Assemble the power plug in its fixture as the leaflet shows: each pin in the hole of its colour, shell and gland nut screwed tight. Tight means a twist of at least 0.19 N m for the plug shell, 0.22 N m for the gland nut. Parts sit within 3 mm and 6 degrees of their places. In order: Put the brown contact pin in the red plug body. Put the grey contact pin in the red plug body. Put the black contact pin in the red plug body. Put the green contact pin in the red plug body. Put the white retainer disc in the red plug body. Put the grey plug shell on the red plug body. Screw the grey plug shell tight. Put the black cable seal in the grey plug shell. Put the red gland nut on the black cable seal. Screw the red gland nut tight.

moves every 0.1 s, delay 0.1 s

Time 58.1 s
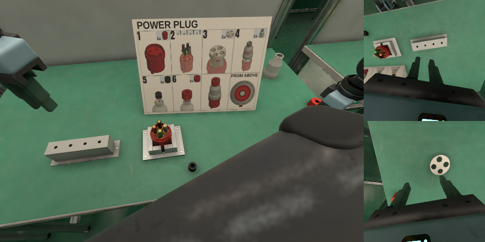C555 R613604325500600501412500452075e640513262 L432559300500600500403500523022e388521239

R491500487
R490501485500501500500
R490502484499501500500
R491504485499501500500
R491508486500502500500
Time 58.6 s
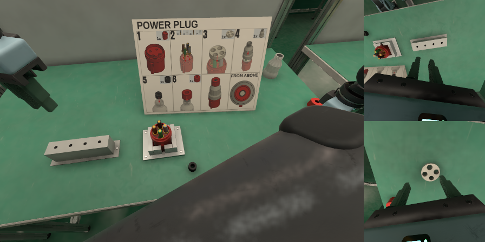C555 R608605317500600500411500454075e640511259 L432559300500600500403500523022e388521239

R494512490
R497515495
R499513499
R500508500500501500500
R500504500
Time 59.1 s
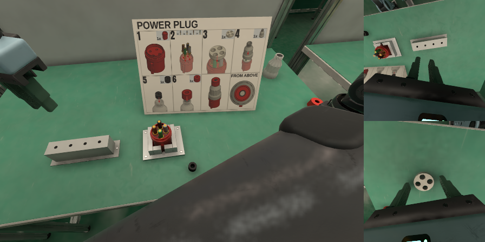C555 R606611314500600500411500455075e640511261 L432559300500600500403500523022e388521239

hold
hold
hold
R500500500500500500495
hold
R500500500500500500495
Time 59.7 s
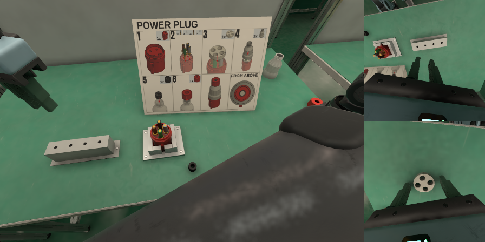C555 R606612314500600500410500456069e640512261 L432559300500600500403500523022e388521239

R500500500500500500495
hold
R500500500500500500495
hold
R500500500500500500495
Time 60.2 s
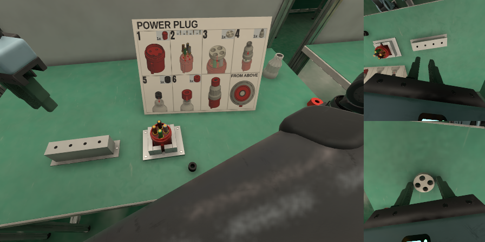C555 R606612314500600500410500456060e640512261 L432559300500600500403500523022e388521239

hold
R500500500500500500495
hold
R500500500500500500495
hold
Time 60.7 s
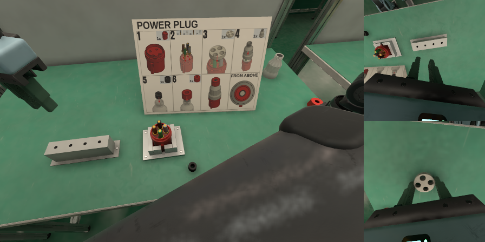C555 R606612314500600500410500456049e640512261 L432559300500600500403500523022e388521239

R500500500500500500495
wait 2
R500498500
R500496500
R500493500
R499490500
R499487501500501500500
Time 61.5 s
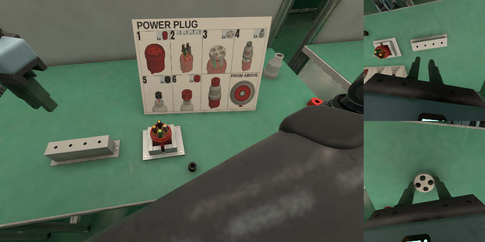C555 R606609314500600500410500456049e640510260 L432559300500600500403500523022e388521239

R499484502e500498492
R498479502500502500500e500498490
R495476502
R489474503500502500500
R483474504499502500500
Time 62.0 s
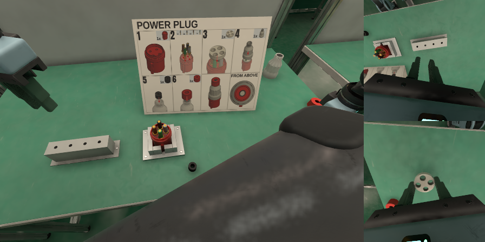C555 R604599315500600501409500458049e639508256 L432559300500600500403500523022e388521239

R475476505499502500500
R468481505500502500500
R463487506500503500500
R462492506500503501500
R461494505500502501500e500520533
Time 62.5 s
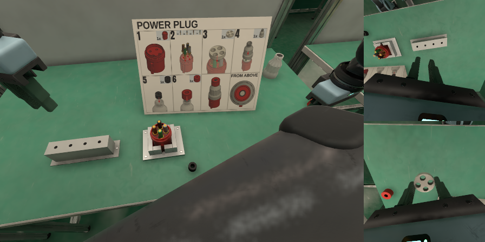C555 R588588318501600500407501463049e639511266 L432559300500600500403500523022e388521239

R460495504500502500500
R460494505500503500500
R460494506
R461494506500502501500
R463494505500503500500
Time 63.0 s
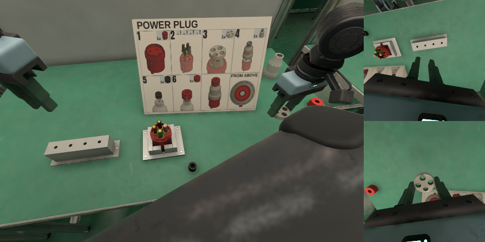C555 R567585320500600500406500466049e636530289 L432559300500600500403500523022e388521239

R462495503500503500500e470566550
R461496502500502500500e460556547
R460494501500502500500e457538542
R460495500500503500500e458521536
R461497498e461509531
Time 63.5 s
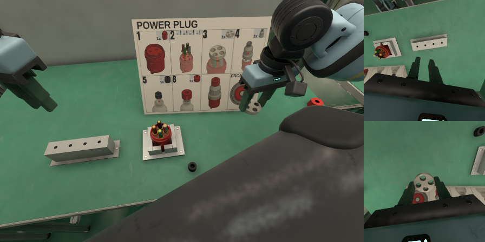C555 R546582322500600500404500472049e615555313 L432559300500600500403500523022e388521239

R461497497500502500500e461501528
R461497496500503500500e463495525
R460497494500503501500e463490522 L500499500
R460497493500502501500e464488519
R461498493500502501500e464485516
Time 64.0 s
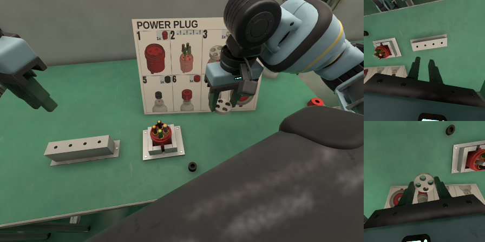C555 R522580319500600500403500476049e594553326 L432559300500600500403500523022e388521239

R461499492500503500500e464482515
R461499491e464480513
R461499489500502501500e464479510
R463498488500503501500e464477507
R465499489e464484505
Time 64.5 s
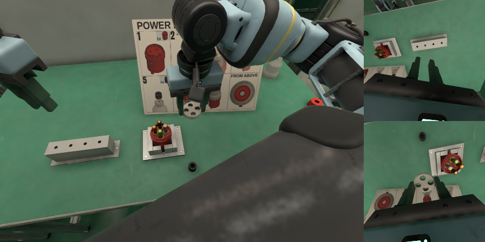C555 R503580314500600500402500481049e574542332 L432559300500600500403500523022e388521239

R467499491500502501500
R470501492500502501500
R475501494500502500500
R481505495
R487509496500501501500
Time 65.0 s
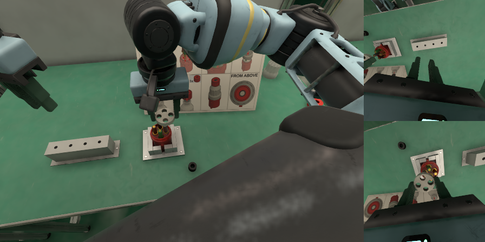C555 R488580310501600500401501484049e559540333 L432559300500600500403500523022e388521239

R493511497500501501500
R497511498
R499508500
R500505500
R501502500500501500500
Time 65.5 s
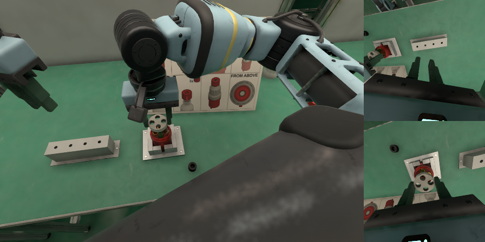C555 R485585309500600500401500485049e557543333 L432559300500600500403500523022e388521239

R501501500
hold
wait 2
R500501500
R501502500
R501503500
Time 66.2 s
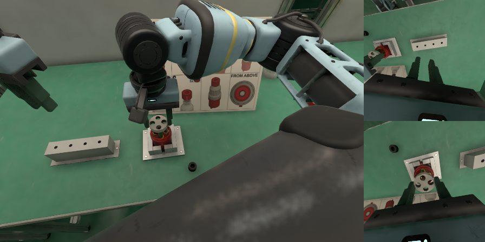C555 R485586309500600500401500486049e558543333 L432559300500600500403500523022e388521239

R500503500
R499503500
R499502500
R500502500
R500502500
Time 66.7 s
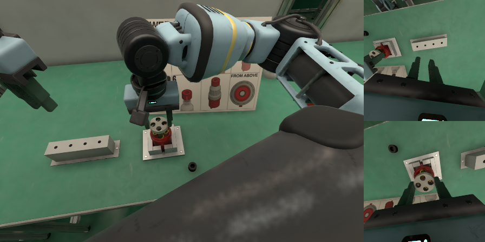C555 R485587309500600500401500486049e558544333 L432559300500600500403500523022e388521239

R500502500
R500503500
R500503500
R500503500
R500503500
